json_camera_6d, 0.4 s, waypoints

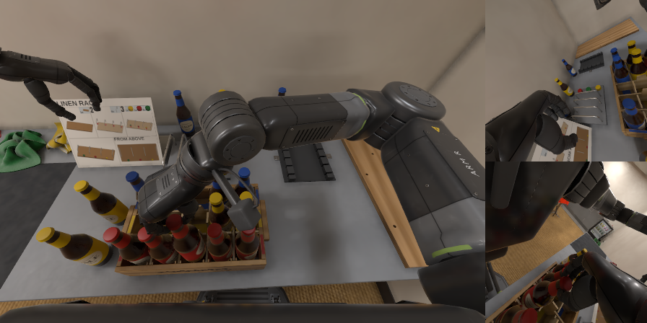R -124 113 352, -9 60 79, -92 24 -29, 19, tips 15 31 124, 21 66 125, 4 63 126, -13 59 121, -28 61 110. L -378 -122 447, 7 57 82, -82 50 -28, 40, tips 15 -19 125, 21 -74 125, 4 -74 126, -13 -75 122, -28 -76 110. Base. Head 0 52. Camera 1424, 0 -61 -79
{"right": {"position": [-0.124, 0.113, 0.352], "rotation": [0.370, 0.761, -0.533, -0.924, 0.243, -0.294], "gripper": 0.019, "thumb": [0.015, 0.031, 0.124], "index": [0.021, 0.066, 0.125], "middle": [0.004, 0.063, 0.126], "ring": [-0.013, 0.059, 0.121], "little": [-0.028, 0.061, 0.110]}, "left": {"position": [-0.378, -0.122, 0.447], "rotation": [0.568, 0.650, -0.504, -0.820, 0.501, -0.278], "gripper": 0.040, "thumb": [0.015, -0.019, 0.125], "index": [0.021, -0.074, 0.125], "middle": [0.004, -0.074, 0.126], "ring": [-0.013, -0.075, 0.122], "little": [-0.028, -0.076, 0.110]}, "base": [0.000, 0.000, 0.000], "head": [0.001, 0.900]}

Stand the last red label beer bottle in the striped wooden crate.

{"right": {"position": [-0.124, 0.124, 0.368], "rotation": [0.369, 0.761, -0.533, -0.925, 0.243, -0.294], "gripper": 0.004, "thumb": [0.015, 0.046, 0.119], "index": [0.021, 0.059, 0.123], "middle": [0.004, 0.055, 0.122], "ring": [-0.013, 0.059, 0.121], "little": [-0.027, 0.061, 0.110]}, "left": {"position": [-0.378, -0.122, 0.447], "rotation": [0.568, 0.650, -0.504, -0.820, 0.501, -0.279], "gripper": 0.040, "thumb": [0.015, -0.020, 0.125], "index": [0.021, -0.074, 0.125], "middle": [0.004, -0.074, 0.126], "ring": [-0.013, -0.075, 0.122], "little": [-0.028, -0.076, 0.110]}, "base": [0.000, 0.000, 0.000], "head": [-0.002, 0.900]}
